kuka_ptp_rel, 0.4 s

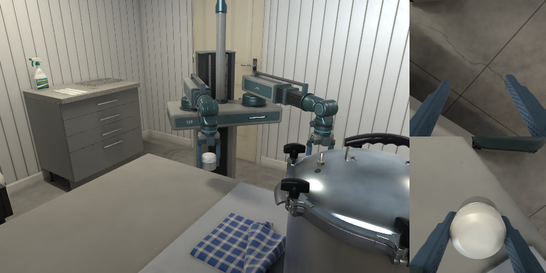R joints 1 7 20 0 -90 0, 476 -177 69, -1 0 -100, 2 100 0, 61. L joints 9 45 91 0 -90 -9, 581 255 69, 0 0 -100, 0 100 0, 80. Torso joints 579. Camera 1536 -403 597, -92 18 -35, 20 98 -1

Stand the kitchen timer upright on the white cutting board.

R: PTP_REL {A1 -4.66, A2 22.4, A3 22.0, A4 -0.06, A5 -0.13, A6 0.86}
R: GRIP(51.4)
